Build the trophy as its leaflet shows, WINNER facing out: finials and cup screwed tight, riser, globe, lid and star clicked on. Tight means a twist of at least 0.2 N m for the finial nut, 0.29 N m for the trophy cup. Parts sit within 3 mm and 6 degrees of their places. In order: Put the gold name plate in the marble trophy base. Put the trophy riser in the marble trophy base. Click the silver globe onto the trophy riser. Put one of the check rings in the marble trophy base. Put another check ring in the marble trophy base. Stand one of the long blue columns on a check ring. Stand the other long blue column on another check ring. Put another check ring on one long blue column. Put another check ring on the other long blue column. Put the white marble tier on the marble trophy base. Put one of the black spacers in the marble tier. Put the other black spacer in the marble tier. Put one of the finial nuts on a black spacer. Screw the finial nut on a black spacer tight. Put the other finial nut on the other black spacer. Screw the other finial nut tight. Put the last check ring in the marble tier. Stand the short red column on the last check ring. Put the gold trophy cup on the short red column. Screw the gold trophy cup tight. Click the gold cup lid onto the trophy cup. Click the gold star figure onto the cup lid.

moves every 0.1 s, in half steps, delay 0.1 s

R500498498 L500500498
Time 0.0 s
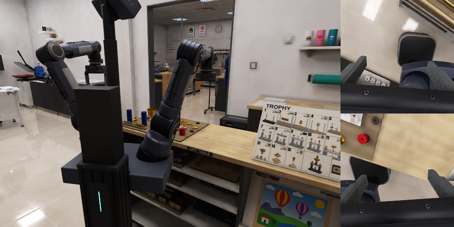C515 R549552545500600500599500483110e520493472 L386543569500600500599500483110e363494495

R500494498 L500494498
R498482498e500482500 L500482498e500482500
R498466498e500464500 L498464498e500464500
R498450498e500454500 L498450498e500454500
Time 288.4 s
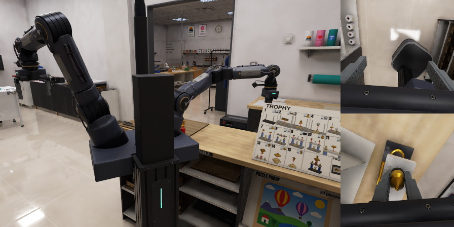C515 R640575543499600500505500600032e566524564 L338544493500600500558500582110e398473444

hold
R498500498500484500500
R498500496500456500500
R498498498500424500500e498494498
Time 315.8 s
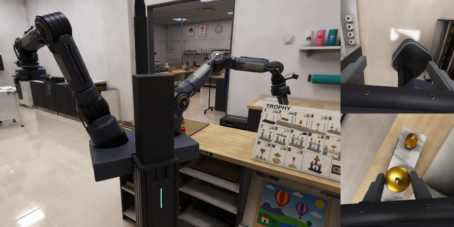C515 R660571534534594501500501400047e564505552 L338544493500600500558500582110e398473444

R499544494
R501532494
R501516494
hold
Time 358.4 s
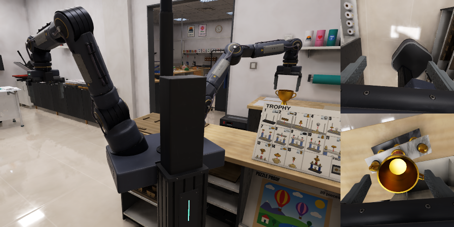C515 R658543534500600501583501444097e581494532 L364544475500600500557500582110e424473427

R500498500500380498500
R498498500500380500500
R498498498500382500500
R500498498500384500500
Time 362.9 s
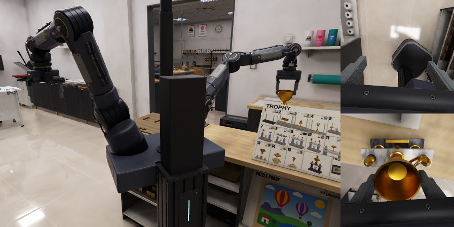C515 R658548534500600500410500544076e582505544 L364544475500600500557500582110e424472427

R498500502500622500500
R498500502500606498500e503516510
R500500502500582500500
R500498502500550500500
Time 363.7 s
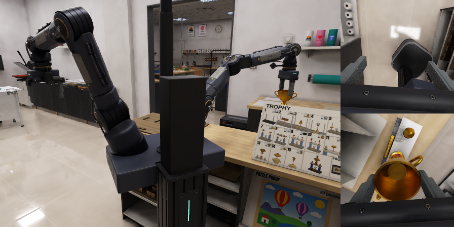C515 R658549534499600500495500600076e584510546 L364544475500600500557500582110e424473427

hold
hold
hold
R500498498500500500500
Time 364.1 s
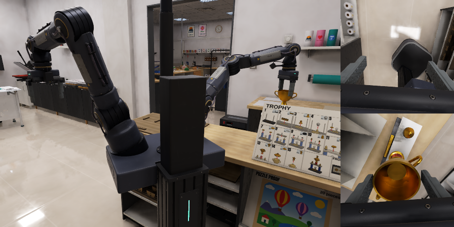C515 R658549535500600500495500600092e583509546 L364544475500600500557500582110e424473427

hold
R500496498500498500500
R498476500500488500500
R498458500500476500500
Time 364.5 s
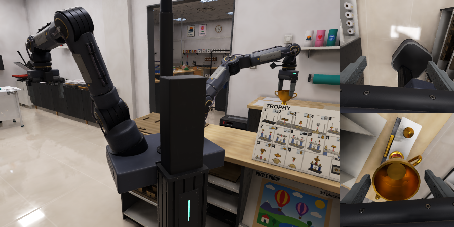C515 R658548535500600500495500600098e583509546 L364544475500600500557500582110e424473427

R498466498500456500500
R498488498500436500500
R500498498500410500500
R500500500500392500500
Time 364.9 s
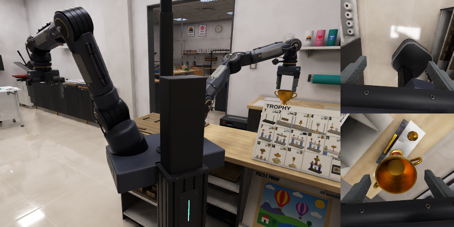C515 R658543535500600500459500591098e583505542 L364544475500600500557500582110e424473427

R500498498500382500500
R498498498500380500500
R498498496500382500500
R498498496500384500500
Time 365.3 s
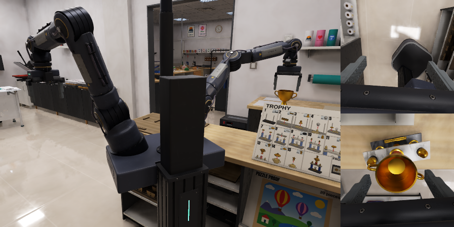C515 R658543535500600500405500531098e582502540 L364544475500600500557500582110e424473427

R498498498500380500500
R498498498500384500500e495488493
R498500498500380500500
R498500498500382500500
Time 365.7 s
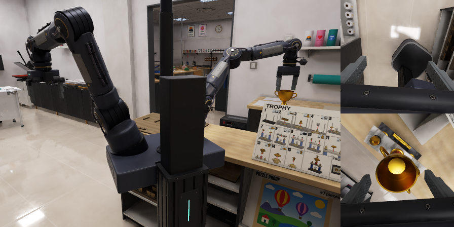C515 R658543535500600500409500458098e581499538 L364544475500600500557500582110e424473427

R498500498500382500500
R500498498500382500500e499492490
R500498498500380500500
R500498500500380500500
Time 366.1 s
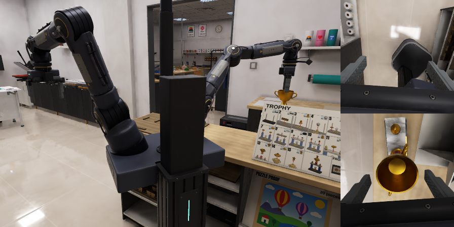C515 R658543534500600500470500405098e581497536 L364544475500600500557500582110e424472427

R500498498500382500500
R498498498500382500500
R498498498500382500500e497492490
R498498498500382498500
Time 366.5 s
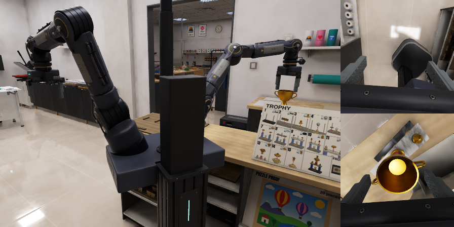C515 R658543534500600500553500415098e581494532 L364544475500600500557500582110e424472427

R498498500500380498500
R498498500500380500500
R500498498500382500500
R500498498500382500500e503498490
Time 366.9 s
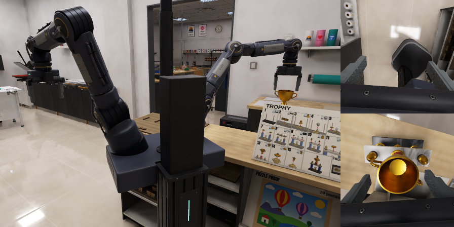C515 R658543535500600501599500483098e580492530 L364544475500600500557500582110e424472427

R500498500500382498500
R498498500500382498500
R498498498500380500500
R498500498498388500500
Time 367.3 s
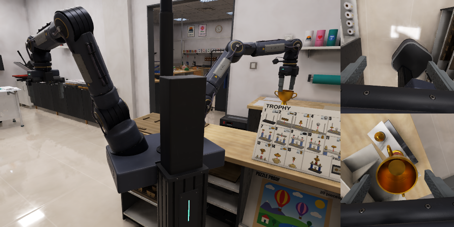C515 R658543535500600501578500563098e580491527 L364544475500600500557500582110e424473427

R498508498500406500500
R498516500500432500500
R500524498500462500500
R500526498500480500460
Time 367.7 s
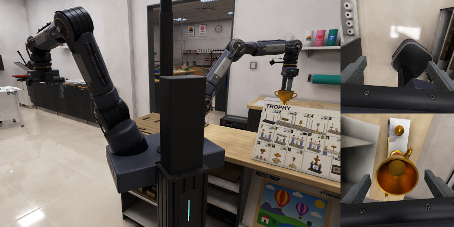C515 R658545534500600500522500598098e581490525 L364544475500600500557500582110e424473427

R500518498500492500460
R498506500500498500460
R498500500500500498460
R500498500500500498460
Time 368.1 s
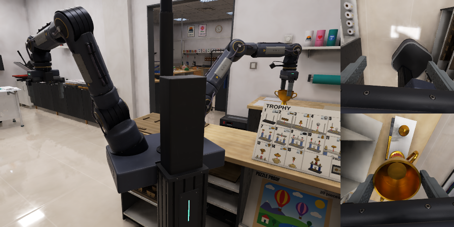C515 R658549534499600500513500599077e581490525 L364544475500600500557500582110e424473427

R500498500502502500490
R500498500502506500490
R500500500500530500490
R498500500500558498500e497502512
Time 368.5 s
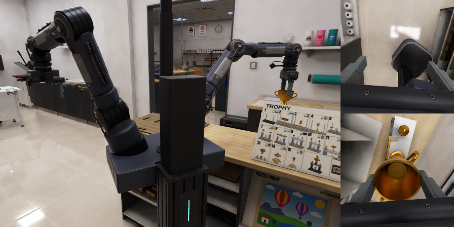C515 R658549534500600500516500599076e581490525 L364544475500600500557500582110e424473427

R498500500500590500500
R498498500502610500500
R498498500502618500500
R498498500500622500500
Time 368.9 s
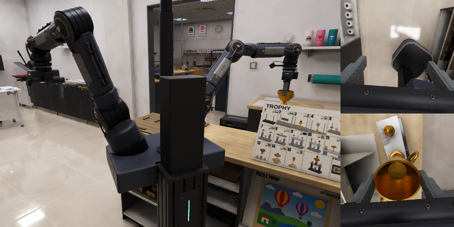C515 R658549534499600500574500568076e580491528 L364544475500600500557500582110e424473427

R498498502500622500500e496508520
R498498502500622500500
R498498500500620500500
R498498500500622500500
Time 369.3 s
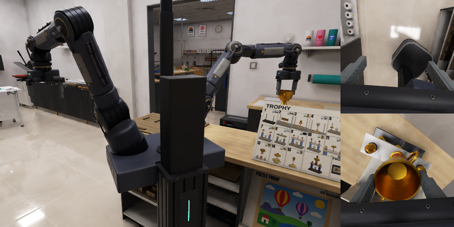C515 R658549534500600500599500488076e580493531 L364544475500600500557500582110e424472427

R498498500500622500500e498512518
R498498500500622500500
R496498500500622500500
R496498500500624500500
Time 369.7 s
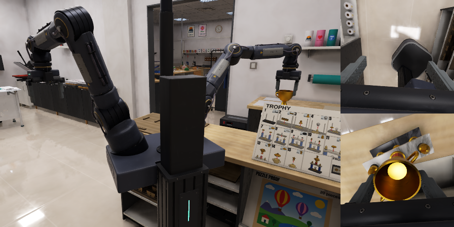C515 R658549534500600501555500416076e580495535 L364544475500600500557500582110e424472427

R498498500500622500500e502516518
R498498500500622500500
R498498500500622500500
R498500500500622500500
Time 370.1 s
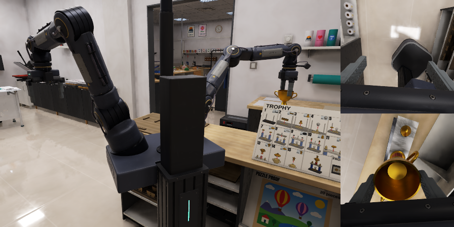C515 R658549534501600500482500402076e580498537 L364544475500600500557500582110e424472427

R498500500500620500500e505520516
R498500500500622500500
R498500502500620500500
R498500502500620500500e503516514
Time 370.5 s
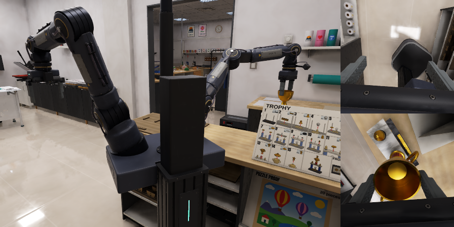C515 R658549534501600500409500460076e581502541 L364544475500600500557500582110e424473427

R496500502502622500500
R496500502502620500500
R496500502500620500500e505518514
R496500500500620500500
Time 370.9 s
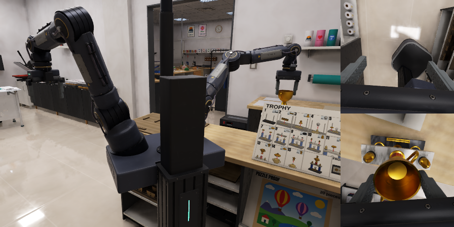C515 R658549534501600500406500534076e582503542 L364544475500600500557500582110e424473427

R496500500500624500500
R496500500500618500500e505518511
R496500500500594500500
R496500500502566500500
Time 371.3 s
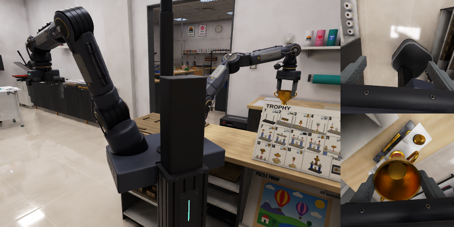C515 R658549534500600500465500594076e583507545 L364544475500600500557500582110e424473427

R496500500502534500500
hold
hold
R496500500502500500521
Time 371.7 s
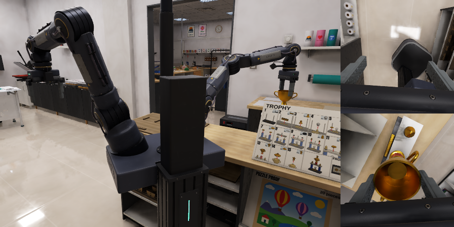C515 R658549534500600500495500600076e583508546 L364544475500600500557500582110e424473427

hold
hold
hold
hold
R498498498500500500500
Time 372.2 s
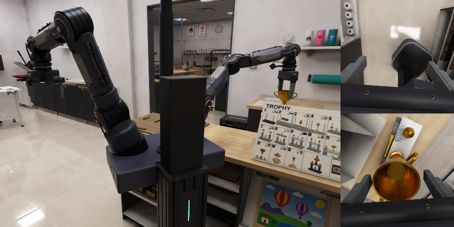C515 R658549535500600500495500600097e583508546 L364544475500600500557500582110e424473427

R498496498500498500500
R500478498500488500500
R500462496500476500500
R498468496500456500500
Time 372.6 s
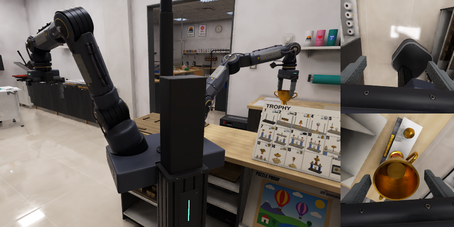C515 R658545534500600500487500599097e583507544 L364544475500600500557500582110e424473427

R498486498500434500500e501492494
R498498498500412500500e500494496
R498498498500392500500
R498496498500384500500
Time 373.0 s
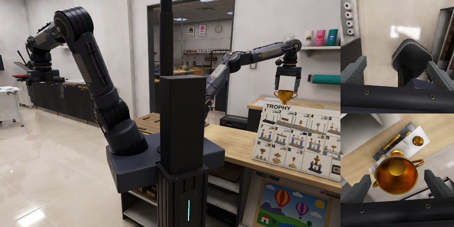C515 R658544534500600500442500581097e583505543 L364544475500600500557500582110e424472427

R498496498500378500500e497486492
R498498498500382500500
R500498498500380500500
R500498500500380500500e497488490
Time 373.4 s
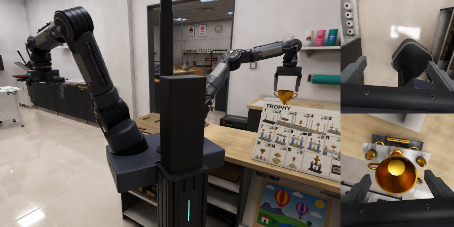C515 R658544534500600500401500510097e582502541 L364544475500600500557500582110e424472427

R498498498500378500500
R498498500500380500500
R498498498500380500500e495488488
R500498498500380500500
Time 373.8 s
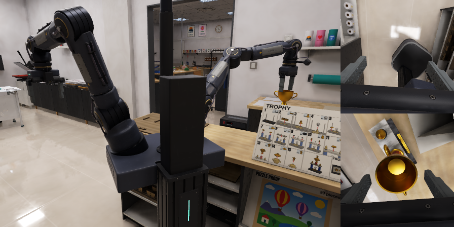C515 R658543534500600500428500430097e581499538 L364544475500600500557500582110e424472427

R500498498500382500500
R500498498500382500500
R498498498500380500500e497490492
R498496498500382500500
